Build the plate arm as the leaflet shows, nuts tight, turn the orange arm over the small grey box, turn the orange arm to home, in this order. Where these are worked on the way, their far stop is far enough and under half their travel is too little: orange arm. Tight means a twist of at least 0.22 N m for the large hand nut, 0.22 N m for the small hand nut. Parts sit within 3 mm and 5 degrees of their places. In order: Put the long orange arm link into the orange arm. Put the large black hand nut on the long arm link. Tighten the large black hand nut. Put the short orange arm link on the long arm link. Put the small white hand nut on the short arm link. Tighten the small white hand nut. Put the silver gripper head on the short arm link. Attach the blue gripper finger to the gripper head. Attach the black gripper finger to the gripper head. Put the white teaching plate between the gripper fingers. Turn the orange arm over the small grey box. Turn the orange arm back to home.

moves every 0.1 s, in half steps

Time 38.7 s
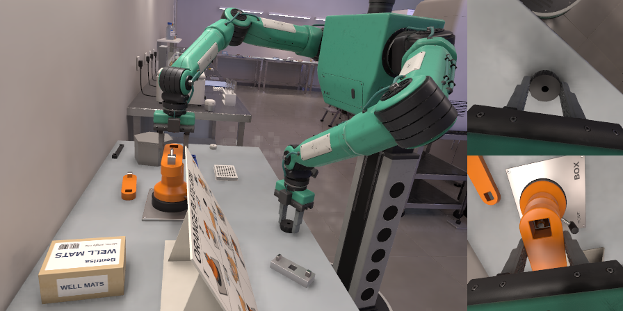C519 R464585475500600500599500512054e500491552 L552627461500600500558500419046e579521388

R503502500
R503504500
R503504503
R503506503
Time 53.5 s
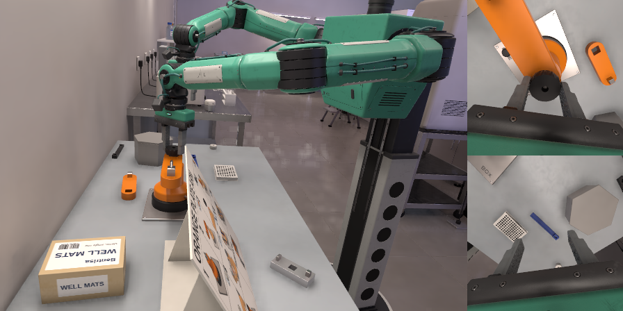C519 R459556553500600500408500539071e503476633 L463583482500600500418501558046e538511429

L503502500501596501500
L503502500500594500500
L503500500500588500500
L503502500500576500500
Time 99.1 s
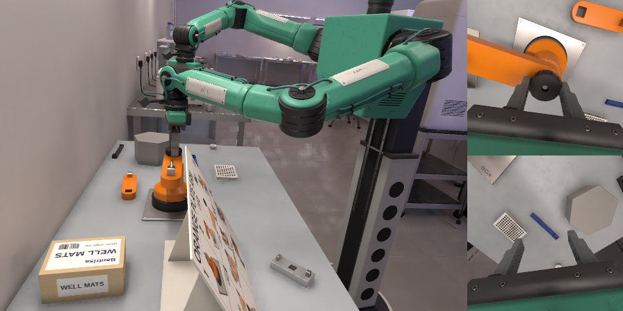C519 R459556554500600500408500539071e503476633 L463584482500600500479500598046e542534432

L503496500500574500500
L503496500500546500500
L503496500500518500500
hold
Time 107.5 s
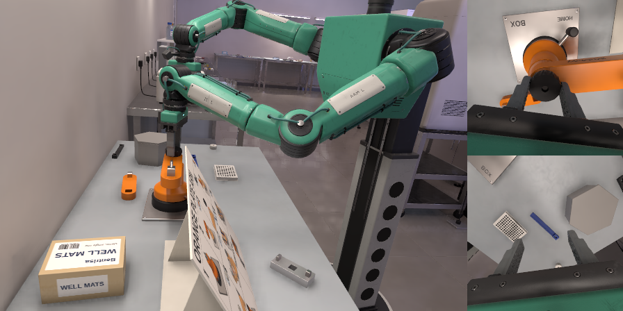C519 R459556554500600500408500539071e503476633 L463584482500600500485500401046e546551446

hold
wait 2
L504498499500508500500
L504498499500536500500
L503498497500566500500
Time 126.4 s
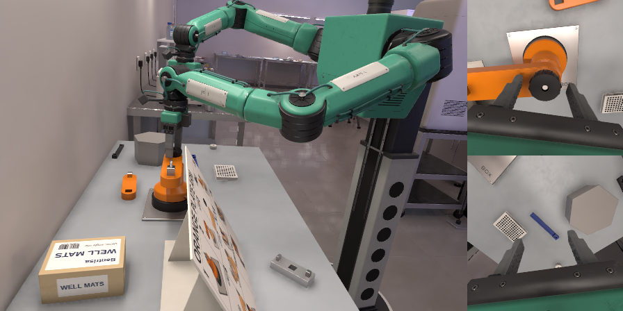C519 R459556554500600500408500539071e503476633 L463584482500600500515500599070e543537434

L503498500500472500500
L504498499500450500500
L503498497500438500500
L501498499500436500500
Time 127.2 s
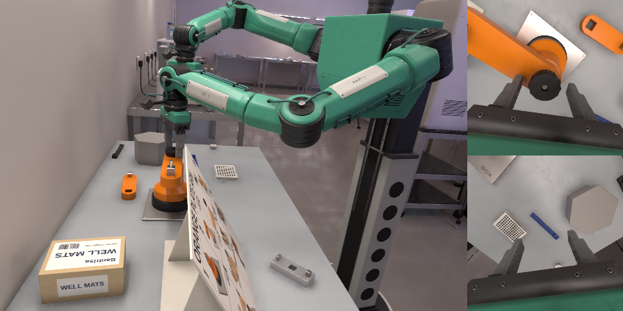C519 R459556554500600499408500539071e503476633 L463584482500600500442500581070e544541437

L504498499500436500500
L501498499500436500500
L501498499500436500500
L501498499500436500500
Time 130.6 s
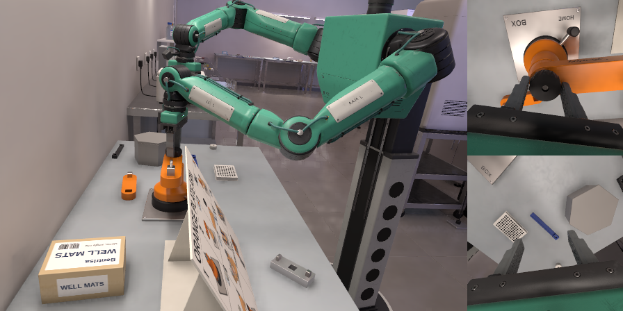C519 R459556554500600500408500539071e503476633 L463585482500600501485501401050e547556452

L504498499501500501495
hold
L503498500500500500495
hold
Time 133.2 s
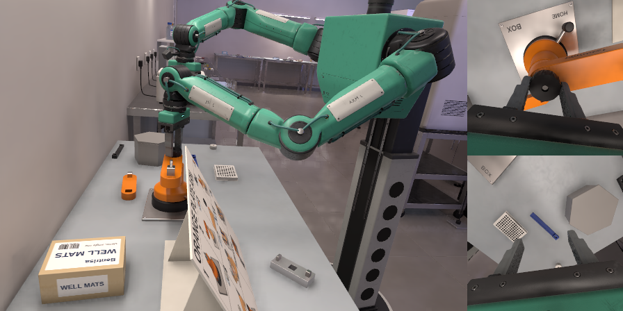C519 R459556554500600500408500539071e503476633 L463585482500600501467501405046e547555451

L501496499499532501500
L501496499499532501500
L503496497499532501500
L504496499499532501500
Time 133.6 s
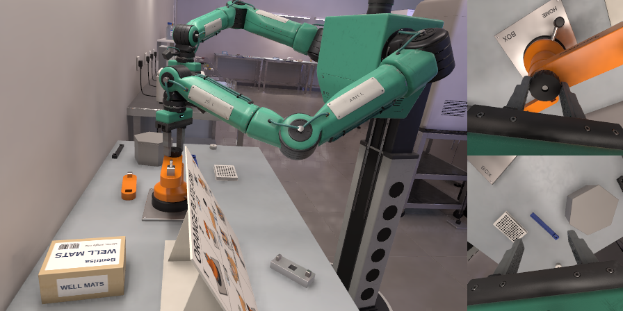C519 R459556554500600500408500539071e503476633 L463585482500600501446501416046e547554449

L504496499500532503500
L503496500500532503500
L503496500500532500500
L503496500500532500500
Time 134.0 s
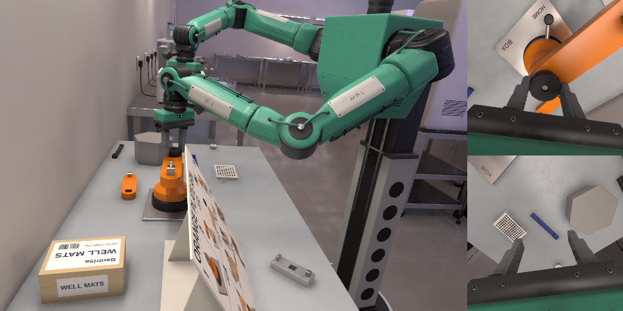C519 R459556553500600500408500539071e503476633 L463585482500600501428501430046e547553447

L503496500500532500500
L504496499499532501500
L504496499499532501500
L503496500499532501500
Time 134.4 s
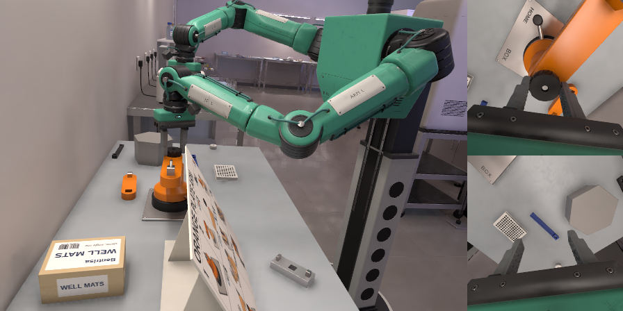C519 R459556554500600500408500539071e503476633 L463585482500600501414501449046e546551445

L503496500499532501500
L503496500499528501500
L503496500499518501500
hold
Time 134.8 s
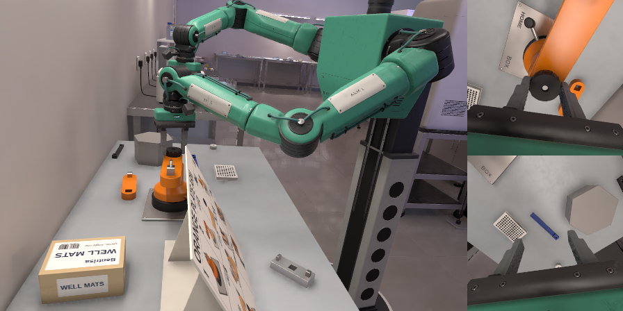C519 R459556553500600500408500539071e503476633 L463585482500600501407500464046e546550444

hold
L503496500501506501500
L503496500501534501500
L503496497500560500500
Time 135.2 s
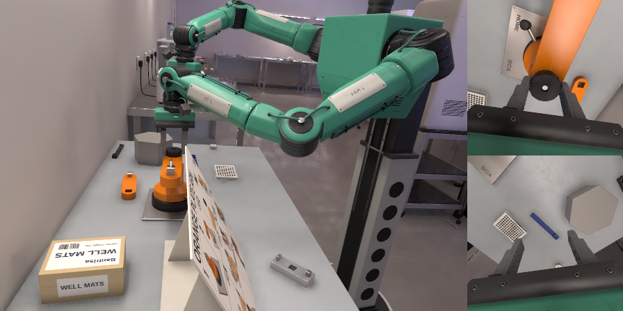C519 R459556554500600500408500539071e503476633 L463585482500600501402500479046e546549443

L503496497499574501500
L501496499500576503500
L501496499500578503500
L503496500500578503500
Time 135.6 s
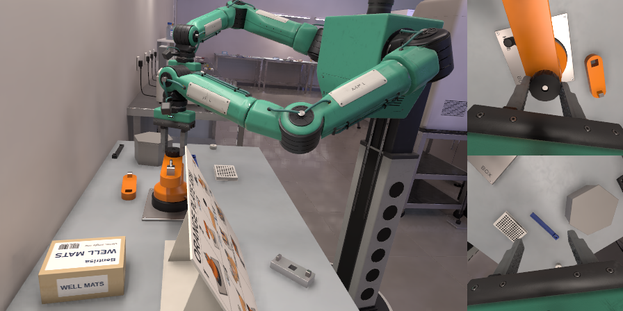C519 R459556554500600500408500539071e503476633 L463585482500600500406500534046e545546440

L503496500500576503500
L503496500500576503500
L503496500500576503500
L503496500501578501500
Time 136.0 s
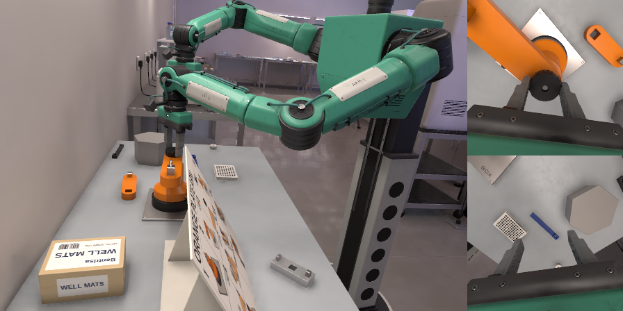C519 R459556554500600500408500539071e503476633 L463585482500600500438500578046e544543438

L501496499501578501500
L501496499501576501500
L501496499501576501500
L503496500501576501500
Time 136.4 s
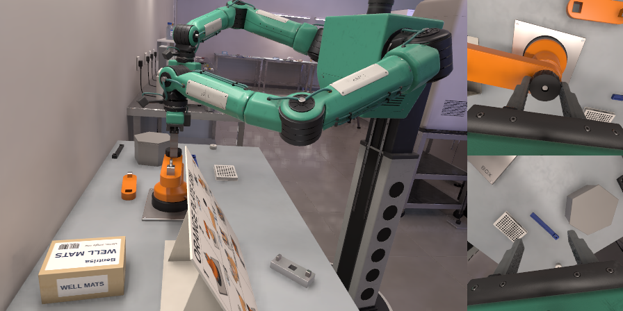C519 R459556554500600499408500539071e503476633 L463585482500600500489500599046e543539436

L503496500501570501500
L503496500501544501500
hold
hold
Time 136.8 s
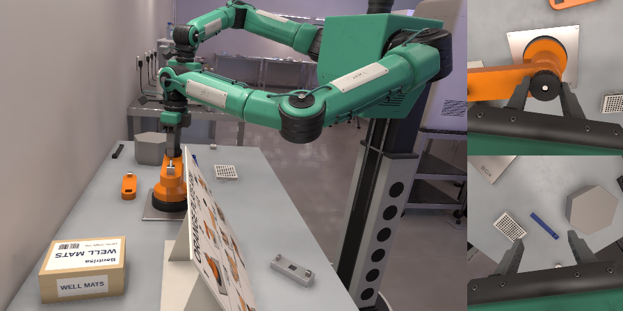C519 R459556554500600500408500539071e503476633 L463585482500600500515500599046e543538435

L504498499500500500524
hold
hold
hold
L501498499
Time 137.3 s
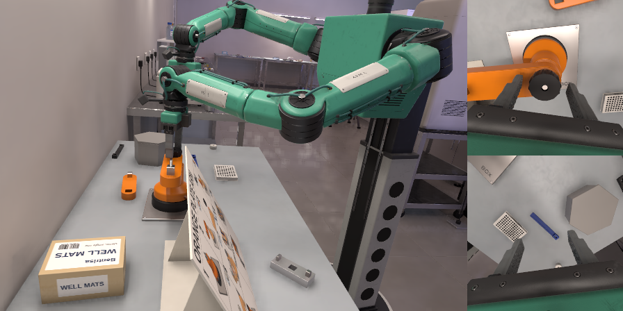C519 R459556554500600499408500539071e503476633 L463585482500600500515500599070e543538435

hold
hold
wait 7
L504498499500494500500
L504498499500472500500
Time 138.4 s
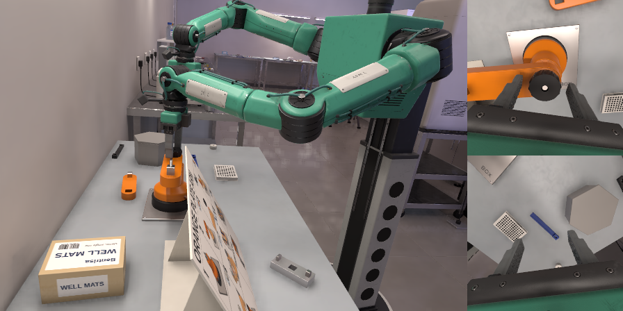C519 R459556554500600500408500539071e503476633 L463585482500600500513500599070e543538435

L504498499500450500500
L503498500501438501500
L503500500500436500500
L501498499500436500500
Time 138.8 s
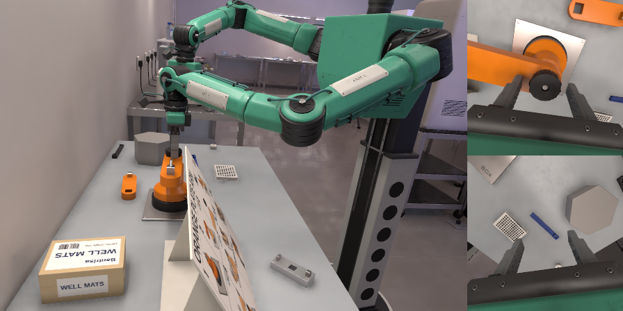C519 R459556554500600500408500539071e503476633 L463585482500600500473500596070e544540436

L501498499500436500500
L503498497500436500500
L504498499500436500500
L504498499500436500500
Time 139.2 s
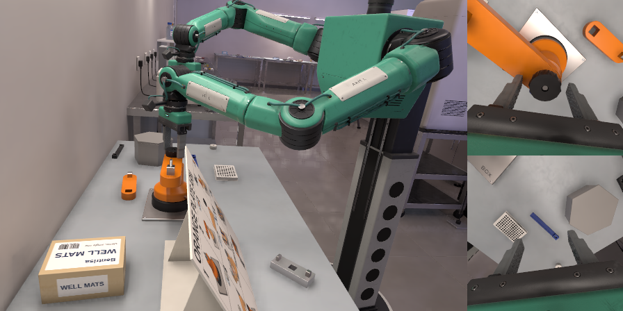C519 R459556554500600500408500539071e503476633 L463585482500600500432500574070e544543438

L503498500500436500500
L503498500500436500500
L503498500500438500500
L503498497500438500500
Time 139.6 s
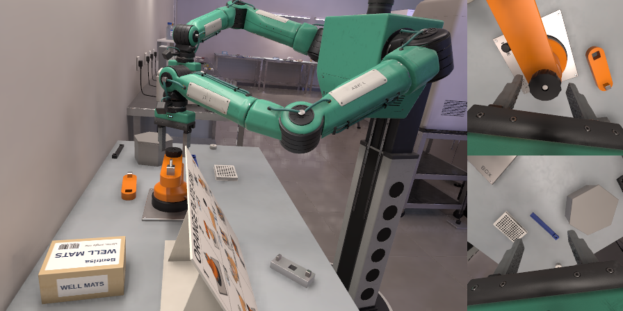C519 R459556554500600500408500539071e503476633 L463585483500600501407500536070e545546440

L503498497500436500500
L503498497501436501500
L503498500501436501500
L503498500500436500500
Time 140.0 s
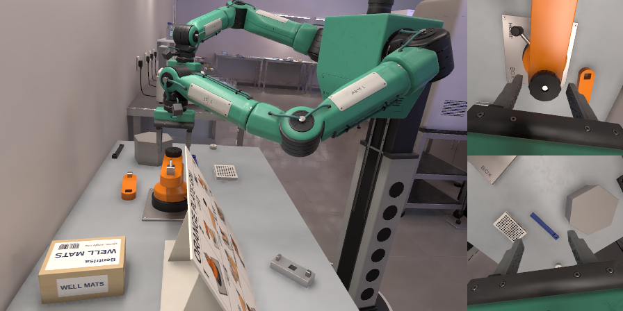C519 R459556554500600500408500539071e503476633 L463585482499600501401499490070e546549442

L503498500501436499500
L504500499501436499500
L503498497500438500500
L501498499500438500500
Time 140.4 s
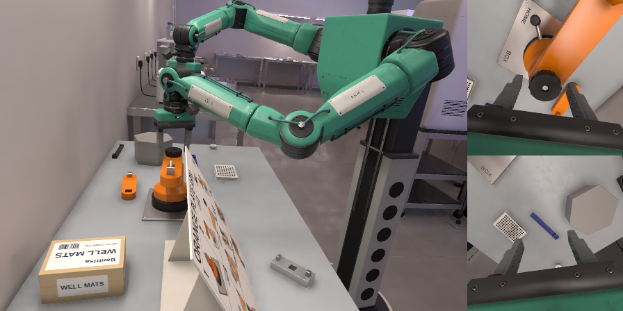C519 R459556554500600500408500539071e503476633 L463585482500600501416500446070e547552446

L503498500500436500500
L504498499500436500500
L503498497500436500500
L501498499500436500500
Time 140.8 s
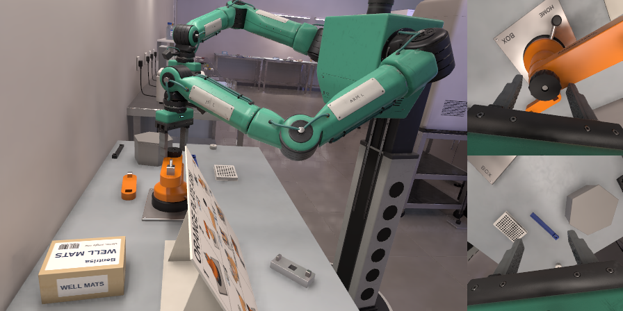C519 R459556554500600500408500539071e503476633 L463585482499600501449501414070e547555449

L503498500500436500500
L503498500500444500500
L503498500500466500500
hold
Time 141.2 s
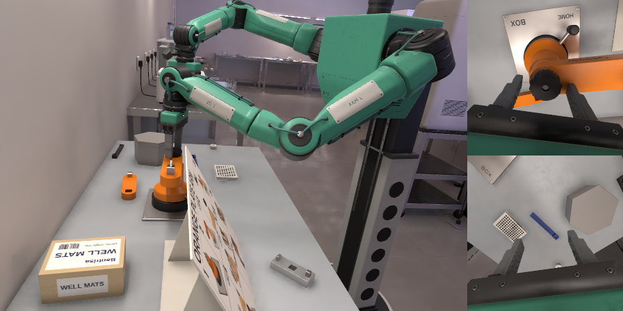C519 R459556554500600499408500539071e503476633 L463585483499600501484501401070e548557453

L503498497500498500500
hold
L503498497
hold
hold
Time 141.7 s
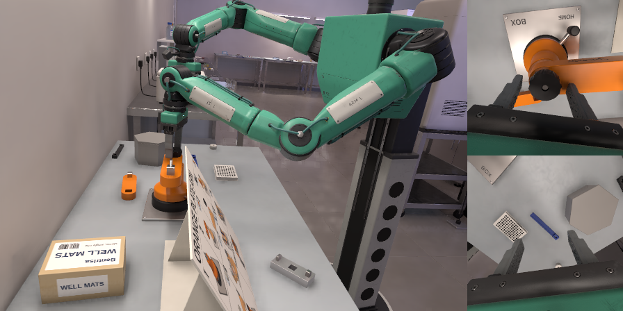C519 R459556554500600500408500539071e503476633 L463585482499600501485501401070e548557453

L503498497500500500495
hold
L504498499500500500495
L503498500500500500495
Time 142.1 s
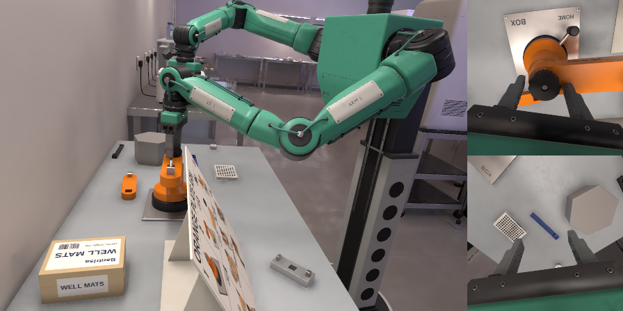C519 R459556554500600500408500539071e503476633 L463585482499600501485501401060e548557453

L503498500500500500495
L501498499501500501495
L503498497501500501495
L503498497500500500495
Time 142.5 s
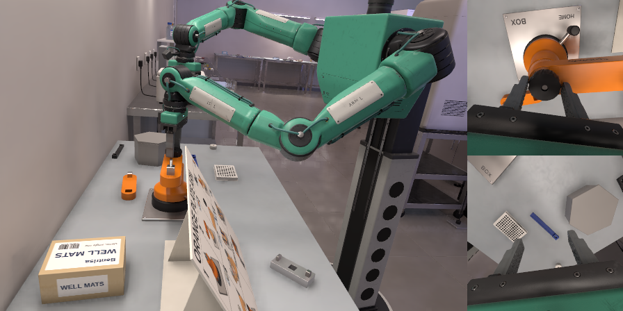C519 R459556554500600500408500539071e503476633 L463585482499600501485501401050e548557453

L504498499500500500495
L503498500500500500495
L503498497500500500495
hold
L503498497500500500495
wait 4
L503498500
hold
hold
hold
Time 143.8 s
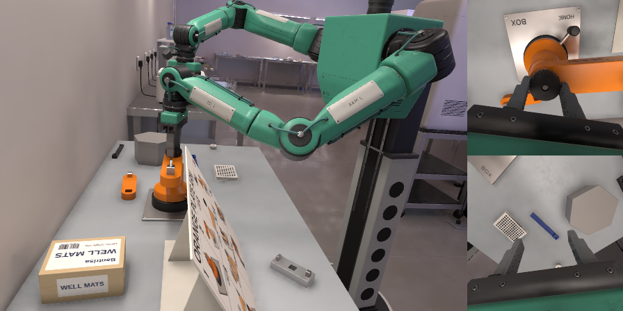C519 R459556554500600500408500539071e503476632 L463585482499600501485501401046e548557453

hold
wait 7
L504498499500508500500
L503498500500536500500
L503498497500566500500
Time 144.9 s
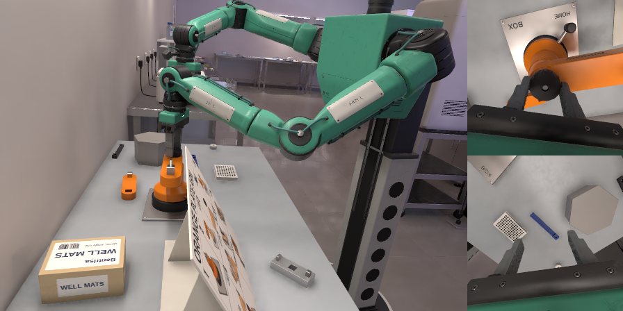C519 R459556554500600500408500539071e503476633 L463585482499600501469501405046e548556452

L503498497499580501500
L503498497499582501500
L501498499499582501500
L503498500499584501500
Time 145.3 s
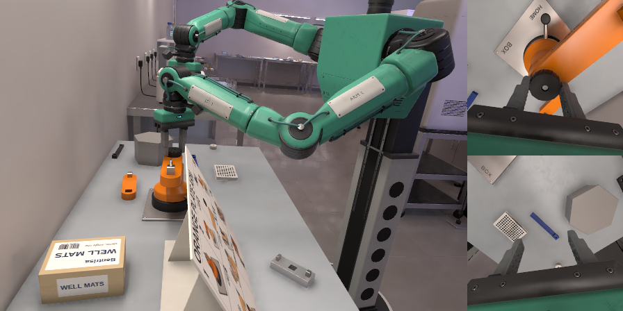C519 R459556554500600500408500539071e503476633 L463585482500600501421501439046e547553447

L503498500500584503500
L501498499500582503500
L501498499499578501500
L501498499499560501500
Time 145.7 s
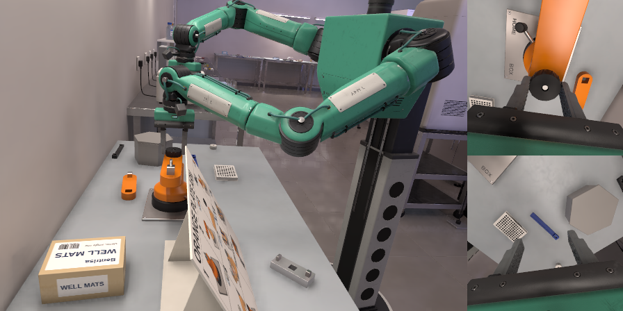C519 R459556554500600500408500539071e503476633 L463585482500600501400500491046e546549444

L503498500501540501500
L501498499500486500500
L501498499500474500500
hold
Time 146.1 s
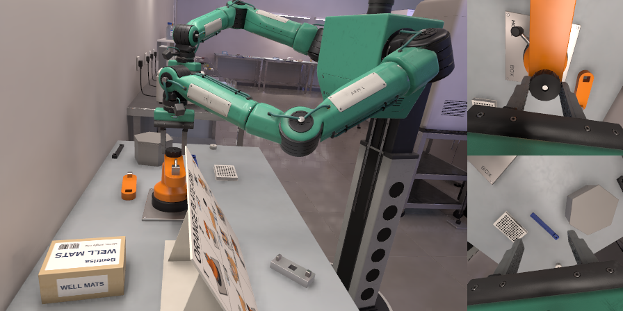C519 R459556554500600500408500539071e503476633 L463585482500600501401501489046e546549443

hold
hold
L503498500500500500524
hold
hold
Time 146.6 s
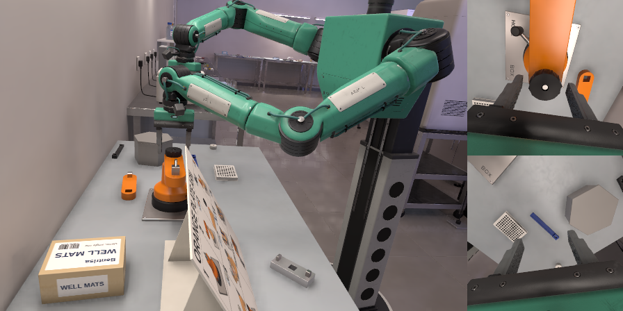C519 R459556554500600500408500539071e503476633 L463585483501600501401501489070e546549443

L503498497
hold
hold
hold
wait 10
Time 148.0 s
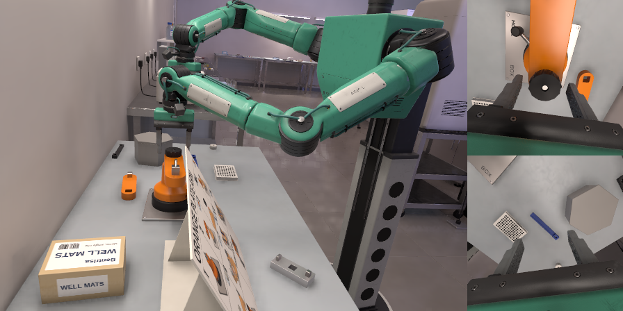C519 R459556554500600500408500539071e503476633 L463585482501600501401501489070e546549443

L503498500500488500500
L503498500500464500500
L504498499500444500500
L504498499500438500500
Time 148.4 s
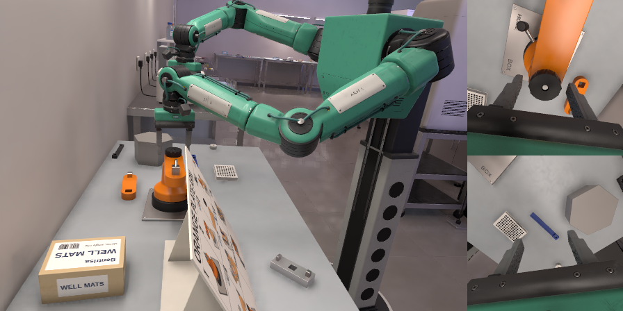C519 R459556554500600500408500539071e503476633 L463585482501600501406501467070e546550445

L503498500500436500500
L501498499501436501500
L503498497500436500500
L504498499500436500500
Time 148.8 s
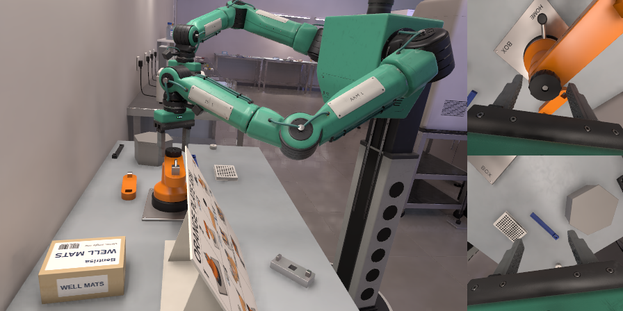C519 R459556554500600500408500539071e503476633 L463585482500600501431501428070e547553448

L503498500500436500500
L503498500500448500500
L501498499500474500500
hold
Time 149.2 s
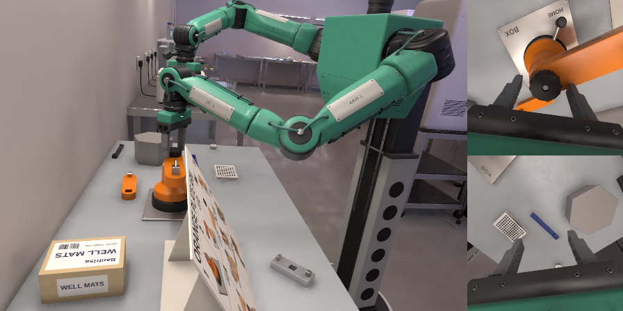C519 R459556554500600499408500539071e503476633 L463585483500600501460501408070e547555451

hold
hold
L504496499
hold
hold
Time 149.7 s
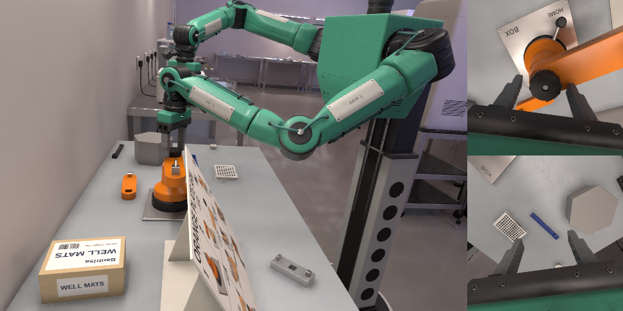C519 R459556554500600500408500539071e503476633 L463585483500600501459501409070e547555451

hold
L503500497500498500495
hold
hold
L503496500501502501495
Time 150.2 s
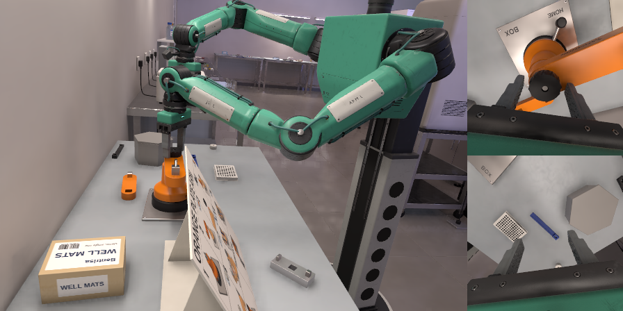C519 R459556554500600500408500539071e503476633 L463585482500600501460501408065e548556451

hold
L504498499500500500495
hold
L501498499500500500495
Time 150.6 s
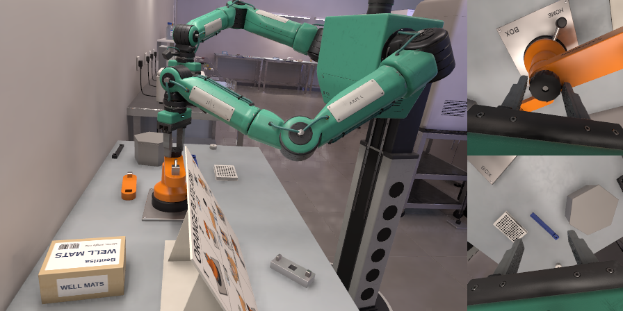C519 R459556554500600500408500539071e503476633 L463585482500600501460501408055e548556451

L501498499
L503498500500500500495
L504498499
L504498499500500500495
hold
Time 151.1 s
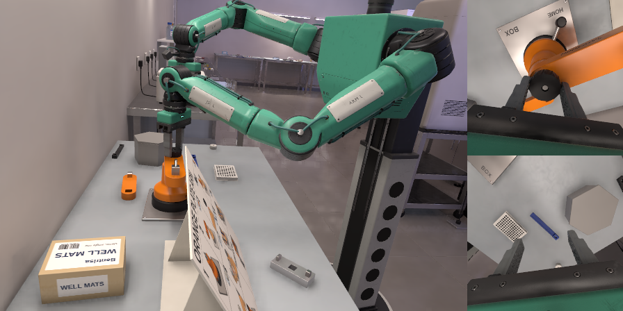C519 R459556554500600500408500539071e503476633 L463585482500600501460501408048e548555451

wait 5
L501498499
hold
hold
hold
hold
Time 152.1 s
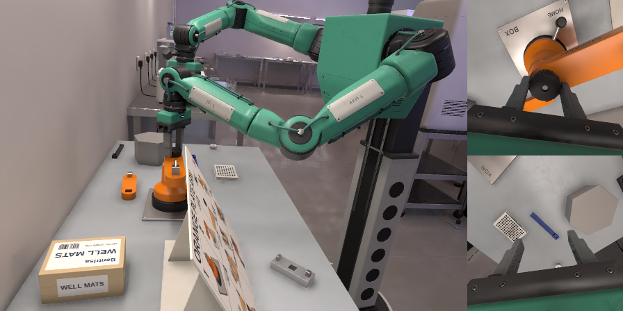C519 R459556554500600500408500539071e503476633 L463585482500600501460501408048e547555451

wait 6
L504498499500504500500
L504498499500512500500
L504498499500520500500
L503498500500522500500
